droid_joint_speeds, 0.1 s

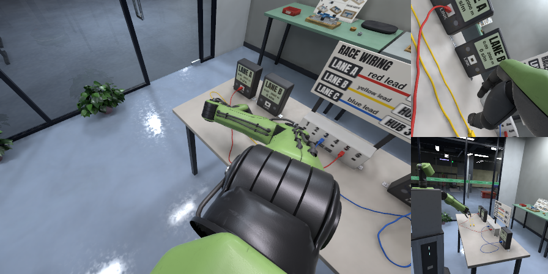R joints -7 55 91 -114 77, 260 -614 92, -53 -23 -81, -3 -96 28, 20, tips 15 22 125, 15 71 126, 7 43 74, -10 40 66. Torso joints 729. Base. Head -54 52. Camera 91 -62 678, 36 -50 -78, -81 -58 0

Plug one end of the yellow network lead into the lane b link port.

[0.00, 0.00, 0.00, 0.00, 0.00, 0.79, 0.000, 0.000, 0.000, 0.000, 0.000, 0.000, 0.000, 0.000, 0.000, 0.000, 0.000, 0.000, 0.000, -0.032, 0.000, 0.00, 0.00, 0.00]
